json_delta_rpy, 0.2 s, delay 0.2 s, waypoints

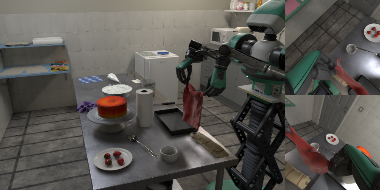R 471 -92 1182, -4 20 -98, 98 20 0, 0, tips 15 39 125, 20 52 126, 4 50 127, -13 47 122, -28 49 109. L 471 113 1183, 7 -57 -82, -35 -78 51, 0, tips 16 -42 125, 22 -51 126, 3 -49 126, -13 -47 121, -27 -49 109. Base. Camera 1151 1105 1594, -31 -89 -34, -94 33 -1

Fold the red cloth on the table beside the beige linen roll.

{"right": {"position": {"x": 0.7, "y": -1.7, "z": -0.1}, "rotation": {"roll": 0.1, "pitch": 0.0, "yaw": 0.0}, "thumb": {"thumb_x": 2.7, "thumb_y": 19.8, "thumb_z": -7.4}, "index": {"index_x": -0.1, "index_y": -12.8, "index_z": -5.1}, "middle": {"middle_x": 0.5, "middle_y": -8.8, "middle_z": -4.7}, "ring": {"ring_x": 0.0, "ring_y": -0.1, "ring_z": 0.0}, "little": {"little_x": 0.1, "little_y": 0.0, "little_z": 0.0}}, "left": {"position": {"x": 0.7, "y": -1.2, "z": 0.7}, "rotation": {"roll": 0.1, "pitch": 0.0, "yaw": 0.0}, "thumb": {"thumb_x": 1.1, "thumb_y": -18.1, "thumb_z": -7.2}, "index": {"index_x": -2.2, "index_y": 13.7, "index_z": -6.0}, "middle": {"middle_x": 0.6, "middle_y": 5.1, "middle_z": -2.4}, "ring": {"ring_x": 0.0, "ring_y": -0.4, "ring_z": 0.0}, "little": {"little_x": -0.4, "little_y": -0.3, "little_z": 0.0}}, "base": {"forward": -0.1, "left": 61.4, "turn_left": 0.0}}
